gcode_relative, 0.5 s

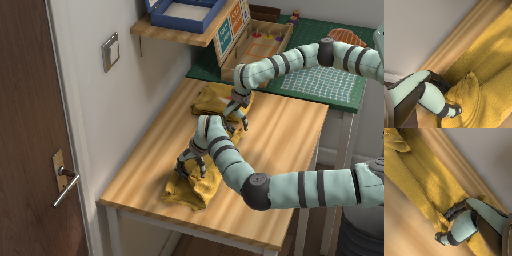R 578 -178 34, -41 -1 -91, 91 0 -41, 36, tips 13 15 104, 18 64 105, 3 64 105. L 637 83 36, -23 0 -97, -97 0 23, 40, tips 13 -13 105, 18 -66 105, 3 -66 106. Base. Camera 148 1362 1268, 28 -74 -61, -94 -35 -1

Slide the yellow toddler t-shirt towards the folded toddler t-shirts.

T1 G91 G1 X4.6 Y-2.7 Z-7.3 A0.1 B-13.4 C0.0 S36.6
T2 G91 G1 X21.5 Y-0.5 Z-1.5 A0.0 B-3.7 C0.0 S40.4
